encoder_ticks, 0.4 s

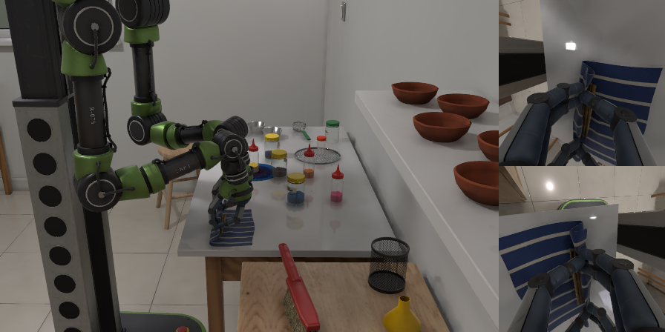R joints -29 -10 114 -7 -91 -153, 324 -68 39, -43 -1 -90, -90 -2 43, 0, tips 0 -5 143, 12 5 145, -12 3 144. L joints -32 -9 113 -8 -92 -148, 320 52 38, -43 -1 -90, 90 2 -43, 0, tips 0 5 142, 12 -7 144, -12 -7 144. Torso joints 618. Base. Camera 507 -1347 728, -7 93 -37, 100 7 -1
1718,1936,3345,1971,1010,310,0,0,-5,143,12,5,145,-12,3,144,1686,1944,3338,1959,1003,362,0,0,5,142,12,-7,144,-12,-7,144,618,0,0,2048

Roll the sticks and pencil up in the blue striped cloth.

1737,1971,3300,1994,979,292,0,0,3,140,12,-1,143,-12,-1,142,1710,1976,3294,1987,978,341,0,0,-1,139,12,-2,142,-12,-2,142,618,0,0,2048
